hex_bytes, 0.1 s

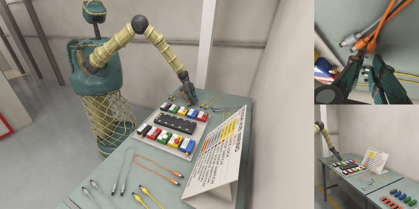R 268 613 1022, 35 82 -45, 79 0 61, 20. Base. Camera 1510, -3 52 85, 100 5 0

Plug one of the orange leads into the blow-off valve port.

81280C81D800800800D2A800800800
